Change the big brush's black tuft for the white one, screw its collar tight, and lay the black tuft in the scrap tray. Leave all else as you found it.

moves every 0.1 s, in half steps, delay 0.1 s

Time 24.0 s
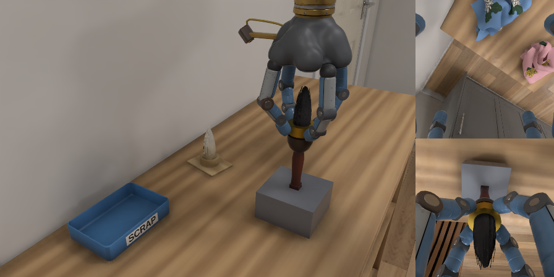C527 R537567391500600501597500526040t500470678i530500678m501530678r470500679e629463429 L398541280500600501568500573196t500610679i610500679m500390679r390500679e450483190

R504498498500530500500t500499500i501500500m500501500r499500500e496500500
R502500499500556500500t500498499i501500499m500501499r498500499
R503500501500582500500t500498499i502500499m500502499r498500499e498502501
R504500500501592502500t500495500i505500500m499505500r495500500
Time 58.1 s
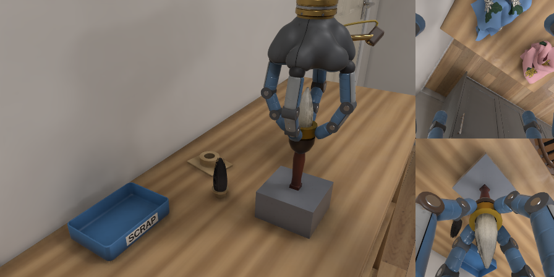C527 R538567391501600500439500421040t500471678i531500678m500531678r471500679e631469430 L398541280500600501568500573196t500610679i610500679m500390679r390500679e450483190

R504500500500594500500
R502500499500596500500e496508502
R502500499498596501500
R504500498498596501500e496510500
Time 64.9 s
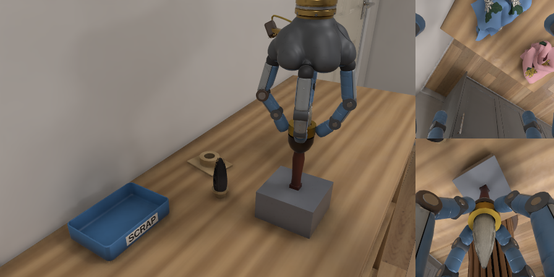C527 R537568391500600501591500459042t500469679i531500679m500531678r469501679e630466429 L398540280500600501568500573196t500610679i610500679m500390679r390500679e450483190

R504498500500594500500t500522489i472500485m500471484r527499484
R504498500500594500500i473500485e496504500
R503498501500596500500
R502498499500596500500e494508501
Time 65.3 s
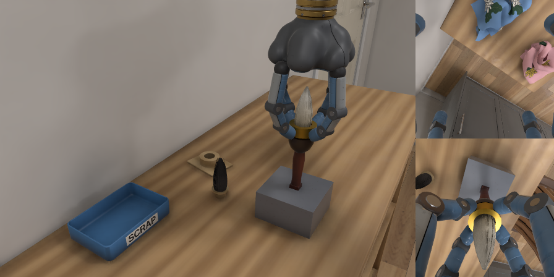C527 R538568391500600501542500409039t500471679i529500678m500529678r471501678e631467430 L398541280500600501568500573196t500610679i610500679m500390679r390500679e450483189

R502498499500596500500
R502500499500596500500e498506501
R504500500500594500500
R504498500500594500500e496506500
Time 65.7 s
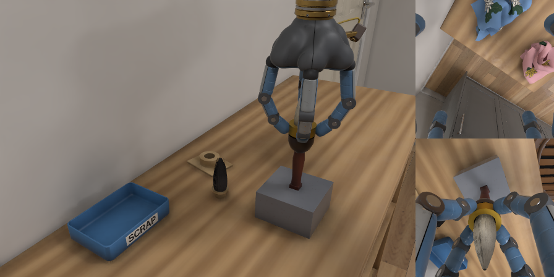C527 R538568391501600500470500405039t500471679i529500678m500529678r471501678e631468430 L398541280500600501568500573196t500610679i610500679m500390679r390500679e450483189

R503498501500596500500
R503500501501596502500e498508501
R504498500501596502500
R504498500500594500500m500471484r526497485e496510500
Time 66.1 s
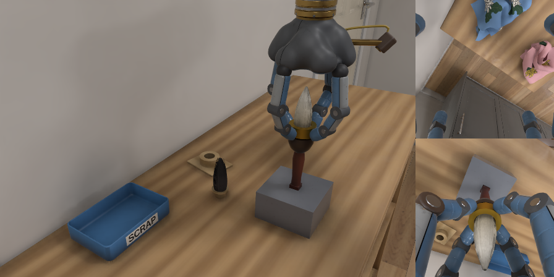C527 R538568391501600500414500448039t500471679i529500678m500529678r471501678e631469430 L398541280500600501568500573196t500610679i610500679m500390679r390500679e450483190

R502498499500594500500
R502498499500596500500e498508501
R503498501500596500500
R504498500500594500500e498508501
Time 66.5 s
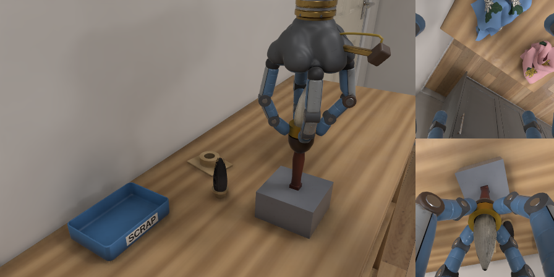C527 R538568391500600499402501518039t500471679i529500678m500529678r471501678e631471430 L398541280500600501568500573196t500610679i610500679m500390679r390500679e450483190

R504498500501594502500
R504498500501596502500e500510500
R503498501500596500500
R503498501500596500500e496510500
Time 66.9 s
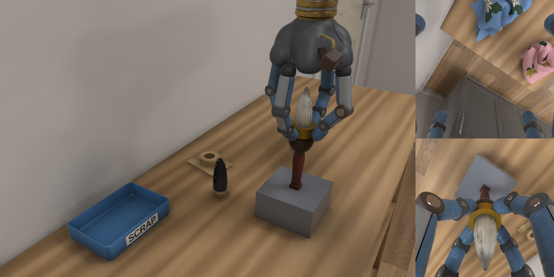C527 R538568391499600499438500579039t500471679i529500678m500529678r471501678e632473430 L398541280500600501568500573196t500610679i610500679m500390679r390500679e450483189

R503498501500596500500
R504500500500594500500e496508500
R504500500500594500500
R504500500502596499500e491510500
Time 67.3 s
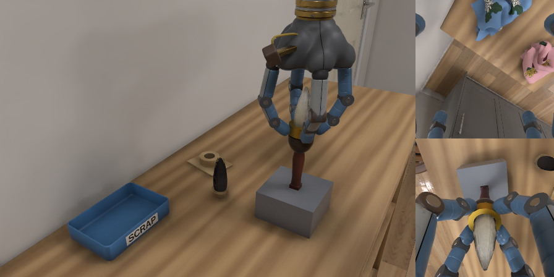C527 R538568391499600499506501600039t500471679i529500678m500529678r471501678e633475430 L398541280500600501568500573196t500610679i610500679m500390679r390500679e450483190

R503498501502596499500
R502500499500582500500e496512502
R504498500500546500500
R504498500500514500500
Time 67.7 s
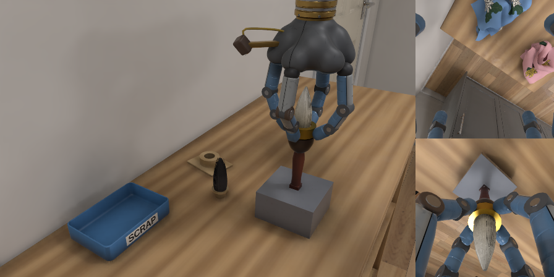C527 R538568391499600500568501573039t500471679i529500678m500529678r471501678e633477430 L398541280500600501568500573196t500610679i610500679m500390679r390500679e450483190

hold
hold
R504498498500498500500t500514493i482499491m501480490r518498491
R504498498500494500500t500503498i496500498m500495498r504500498
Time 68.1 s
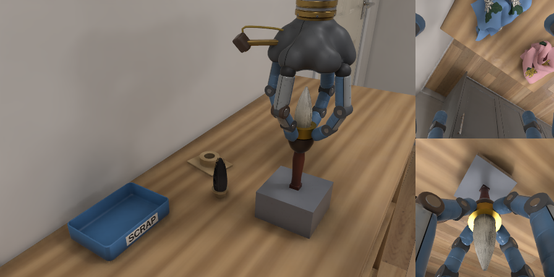C527 R538568391499600500573501569039t500471679i529500678m500529678r471501678e633477430 L398541280500600501568500573196t500610679i610500679m500390679r390500679e450483189

R502498499502484499500t500499500i501500500m500501500r499500500
R503498501502468499500t500499500i501500500m500501500r499500500
R503498501500442500500t500499500i501500500m500502500r499500500e496494500
R504500500500418500500t500498500i502500500m500502500r498500500e496490500
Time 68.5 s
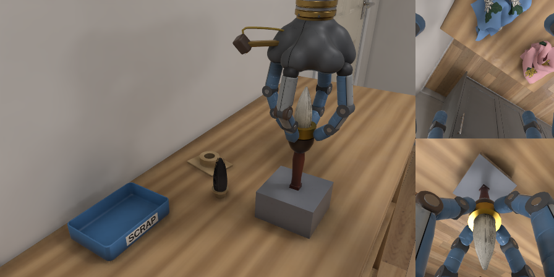C527 R538568391499600501563500578043t500469679i531500678m500531679r468500679e632477430 L398541280500600501568500573196t500610679i610500679m500390679r390500679e450483190

R504500498500406500500t500494500i506500500m500505500r495500500
R502498499500404500500t500494500i507499500m501506500r494500500e488490499
R502498499500404500500t500497500i504500500m500504500r497500500
R503498501500404500500i501500500e496490500
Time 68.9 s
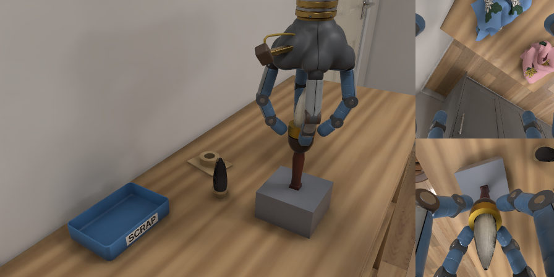C527 R538568391499600500501500600053t500463679i536500678m500536679r464500679e632474430 L398541280500600501568500573196t500610679i610500679m500390679r390500679e450483190

R503500501500404500500
R502498499500404500500e491490500
R504498498500406500500
R504500500500406500500
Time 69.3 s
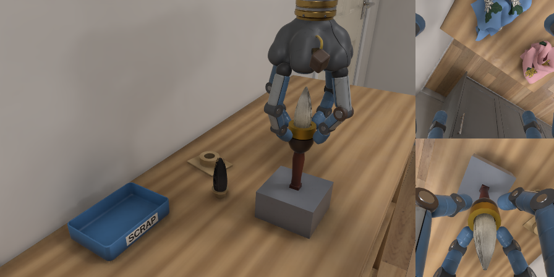C527 R538568391499600500434500575055t500463679i538500678m500537679r463500679e632472430 L398541280500600501568500573196t500610679i610500679m500390679r390500679e450483190

R504502500500404500500e490498498
R503498501500404500500
R502498499500404500500e493494499
R503498501500406500500
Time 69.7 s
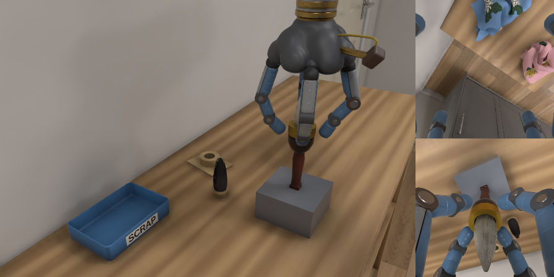C527 R538568391500600499401500512055t500463679i538500678m500537679r463500679e631471430 L398541280500600501568500573196t500610679i610500679m500390679r390500679e450483189

R504498500500406500500e493494499
R504498500500404500500
R504500500500404500500e496496500
R503500501500406500500
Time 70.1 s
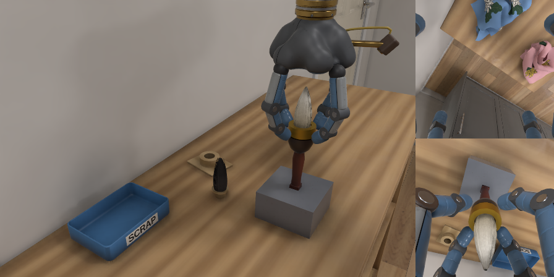C527 R538568391501600500418500443055t500463679i538500678m500537679r463500679e631469430 L398541280500600501568500573196t500610679i610500679m500390679r390500679e450483190

R503498501500406500500e496494500
R502498499500404500500
R504498498501404502500e493494499
R504498498501404502500
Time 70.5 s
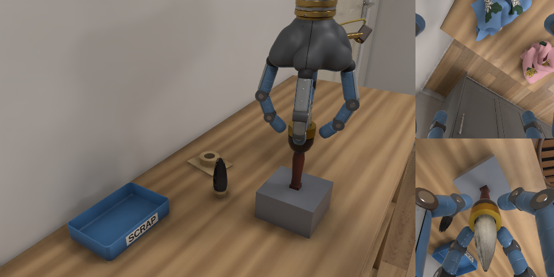C527 R538568391501600500477500403055t500463679i538500678m500537679r463500679e630468430 L398541280500600501568500573196t500610679i610500679m500390679r390500679e450483190

R503498501500404500500
R503500501500406500500e493498499
R503500501501406502500
R504498498500404500500e493494499
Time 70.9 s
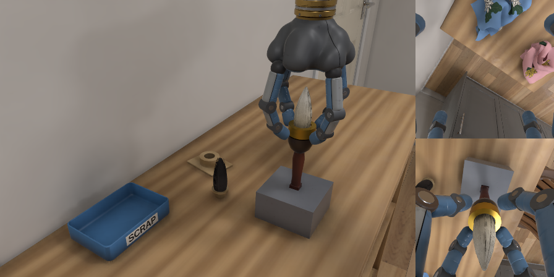C527 R537568391500600500547500412055t500463679i538500678m500537679r463500679e630467430 L398541280500600501568500573196t500610679i610500679m500390679r390500679e450483189

R504498498500404500500
R503498501500404500500e491498500
R503500501501404502500
R503500501501406502500e493498499
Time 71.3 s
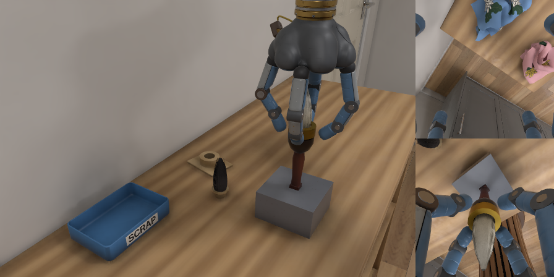C527 R537568391500600501594500466055t500463679i538500678m500537679r463500679e630466429 L398541280500600501568500573196t500610679i610500679m500390679r390500679e450483190

R504500498500418500500
R502498499500452500500
hold
R503498501
